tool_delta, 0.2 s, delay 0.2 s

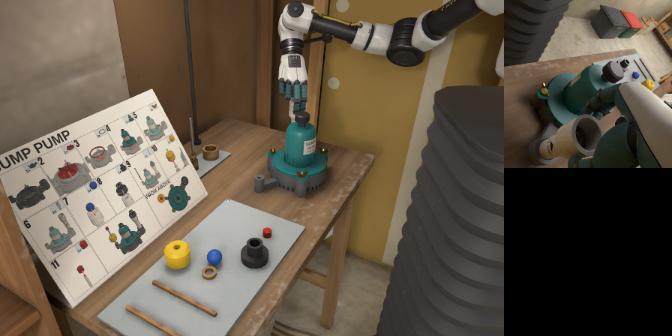R 128 442 1060, -1 100 -1, 4 -1 -100, 50, tips 15 14 124, 24 79 125, 6 80 125, -10 40 65, -22 39 59. Base. Camera 1410, 0 52 85, 100 0 0

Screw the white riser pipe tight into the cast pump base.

R501497502501501552474t504546483i498477495m499479492r500500497l501500497 B500500500
